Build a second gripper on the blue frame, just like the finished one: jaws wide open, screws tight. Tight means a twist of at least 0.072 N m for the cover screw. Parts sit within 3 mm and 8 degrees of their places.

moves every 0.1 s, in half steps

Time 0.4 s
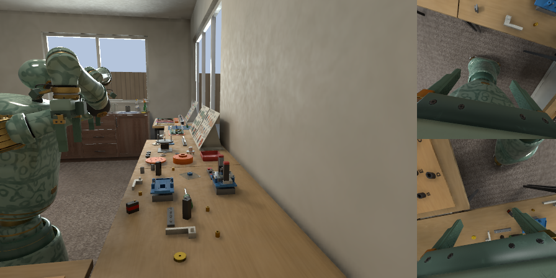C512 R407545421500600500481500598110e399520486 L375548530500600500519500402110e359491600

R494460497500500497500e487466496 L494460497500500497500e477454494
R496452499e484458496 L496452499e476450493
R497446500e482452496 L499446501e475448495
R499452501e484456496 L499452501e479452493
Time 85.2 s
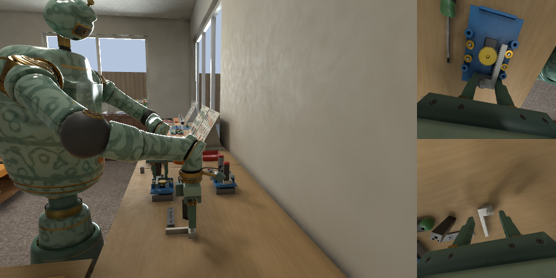C512 R491603421500600501514501401054e444527370 L453602505501600500401501484036e427543572

R497518503
R496534504500502500500
R497540503
R500536500
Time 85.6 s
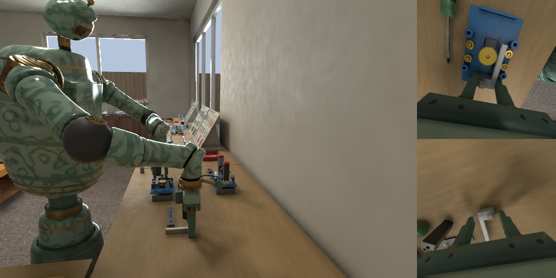C512 R491610421500600500513500401054e443530372 L453602505501600500401501484036e427543572

R501524499
R499510499500500500471 L499502501500500500514
R499502499 L499502501500500500510
hold
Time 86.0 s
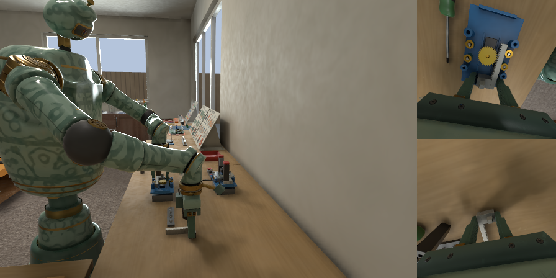C512 R491612421500600501513501401036e443532373 L453602505501600500401501484046e426544572

hold
R500494500500502500500 L500494500
R500474503500510500500 L499470499
R497450506499522499500 L501446504500504500500
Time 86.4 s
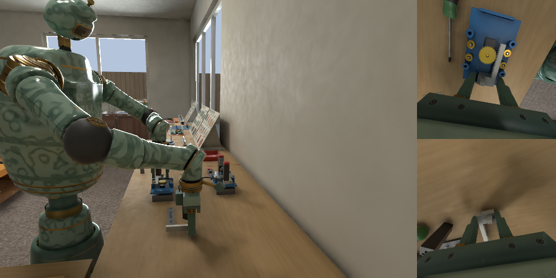C512 R491610421500600500510501401036e443531372 L453600505501600500401501484046e427542573

R490432518500536500500 L514444525500520500500
R483426534500548500500 L530456552500538500503
R472434554500554500500 L543474570501546501500
R464446571500556503500 L547490577501548501492
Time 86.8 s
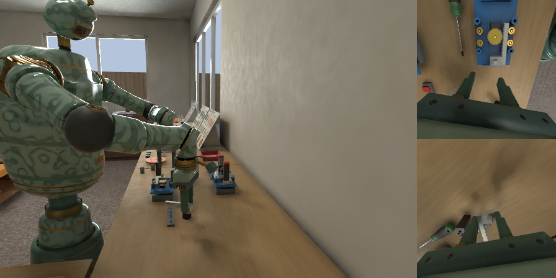C512 R486595430501600500473501404036e445525371 L460590516500600500401500511049e427535580

R458460582500556503500 L549500582500548500500
R455472588501556501500 L550504586500548500495
R452482588500556500500 L549506585500550500500e473502527
R452490588500554500500 L546510582500550500500
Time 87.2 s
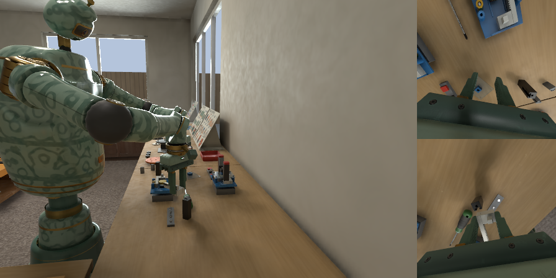C512 R478589446501600500440501420036e452522379 L469591532500600499409500542039e421534587

R452494591501554501500 L543518582501550499500
R454496595501556501500 L543526579501548499500
R455498594501556501500 L536540566501544499500
R458500591500556500500 L527550549501542499500
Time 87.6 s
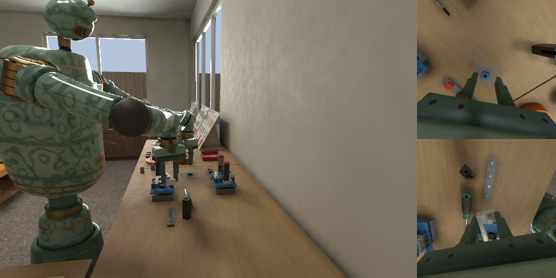C512 R468589465501600500413501450036e458522394 L477597548499600500429500570039e418536589

R459508581500552500500 L516550527501534499500
R462514570501544501500 L507542510500524497500
R475524545503532500500 L501526501500514497500
R489530520501520499500
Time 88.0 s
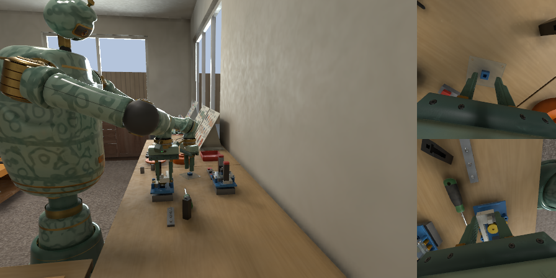C512 R461593480501600500402501482036e460524409 L480606552500600500444500583039e417540587

R497520506500510500500 L500500497500500500500
R500506500
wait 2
L499498499
hold
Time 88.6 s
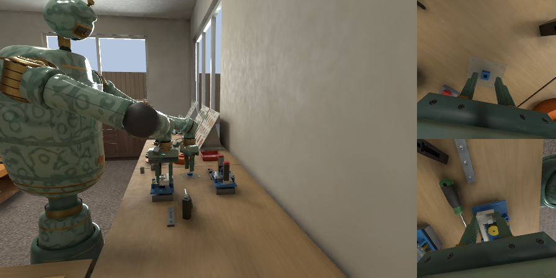C512 R461595481500600500401500485036e460525410 L480606552500600500444500583039e417540587

hold
R500498497 L499498499
hold
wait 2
R497504503
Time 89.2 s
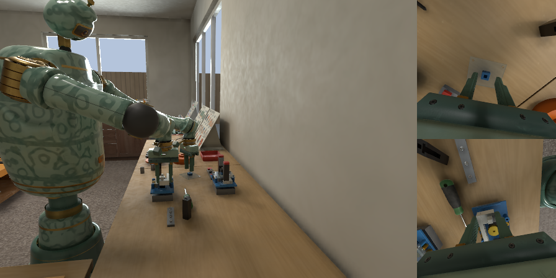C512 R461595480500600500401500485036e460525409 L480606552500600500444500583039e417540587

R497510503501500499500
R497510500
R497506497
R499504499
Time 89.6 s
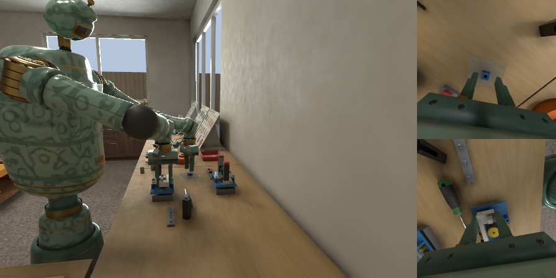C512 R461597480501600500401501485036e459527409 L480606552500600500444500583039e417540587

R500504500
hold
R499504499
R497504497
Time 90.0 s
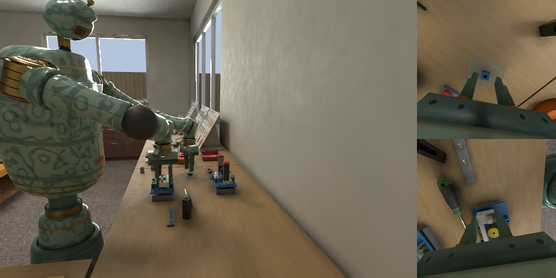C512 R461597480501600501401501484036e459527409 L480606552500600500444500583039e417540587

R496506499
R496506499
R494508497
R497510497
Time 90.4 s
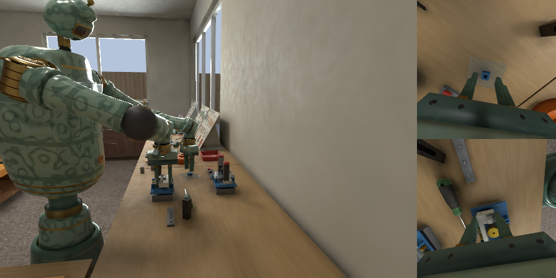C512 R460597480501600502401502485036e459527408 L480606552500600500444500583039e417540587

R499510499
hold
hold
R500504500492500503500
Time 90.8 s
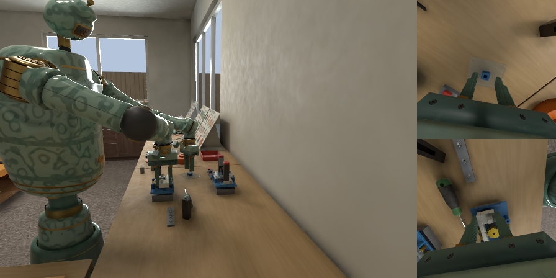C512 R460597480501600502401502485036e459527408 L479606552500600500444500583039e417540587

R503500500489500503500
R503502500490500501500
R500504500
R494506497
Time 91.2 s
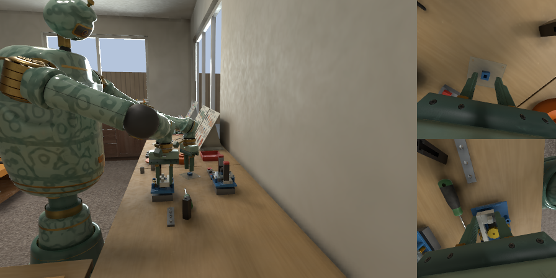C512 R461597481500600498401500485036e460526411 L479606552500600500444500583039e417540587

R494508497
R494510497
R496510499
hold
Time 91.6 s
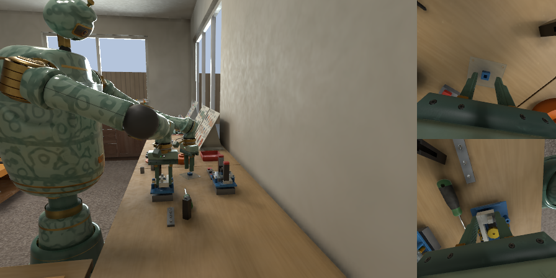C512 R460597481501600498401500485036e460526411 L480605552500600500444500583039e417540587

R499510499
hold
R499510499
hold
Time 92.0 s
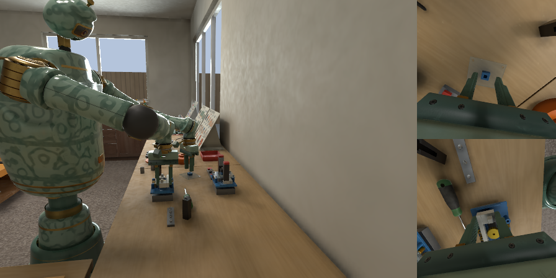C512 R461597481500600498401500485036e460527411 L479605552500600500444500583039e417540587

hold
R499504499493500499500
R501500499490498499500
R501500499
